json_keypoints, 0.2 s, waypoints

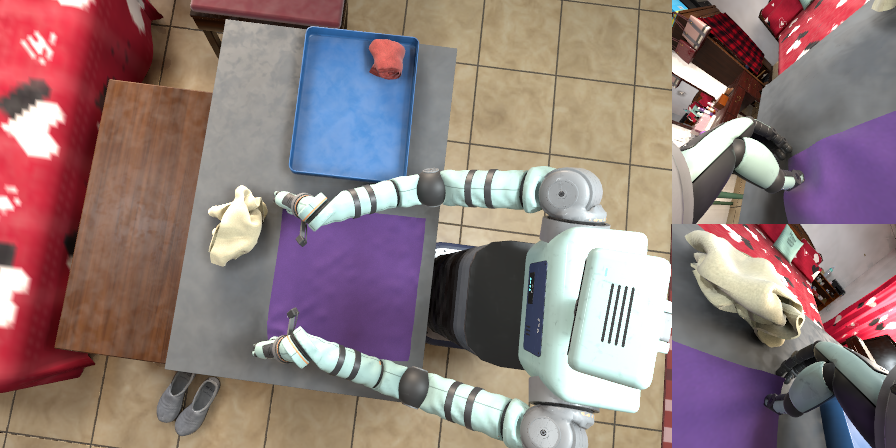R 684 -182 813, 0 0 -100, 90 -43 0, 26, tips 13 21 105, 18 59 105, 3 59 105. L 680 186 813, 0 -1 -100, -90 -43 1, 26, tips 13 -20 105, 18 -59 105, 4 -58 105. Base. Camera 526 -7 2034, 2 -12 -99, -99 -13 0
{"right": {"points": [684.2, -182.5, 932.7, 663.9, -172.8, 812.6, 705.1, -192.2, 812.7], "thumb": [12.7, 20.6, 104.6], "index": [18.0, 58.6, 105.3], "middle": [3.5, 58.7, 105.1]}, "left": {"points": [680.2, 187.3, 932.5, 659.0, 176.7, 812.7, 700.5, 196.3, 812.4], "thumb": [13.1, -20.2, 104.7], "index": [17.9, -58.9, 105.5], "middle": [3.9, -58.5, 105.1]}, "base": [0.0, 0.0, 0.000]}

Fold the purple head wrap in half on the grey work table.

{"right": {"points": [686.3, -182.4, 928.8, 667.3, -173.6, 809.2, 699.9, -188.8, 808.4], "thumb": [12.7, 25.6, 104.6], "index": [18.0, 53.6, 105.3], "middle": [3.5, 53.8, 105.1]}, "left": {"points": [681.3, 187.1, 928.8, 662.9, 178.6, 809.2, 694.5, 193.5, 808.4], "thumb": [12.6, -26.2, 104.7], "index": [17.9, -52.9, 105.5], "middle": [3.9, -53.5, 105.1]}, "base": [0.2, 0.0, 0.000]}
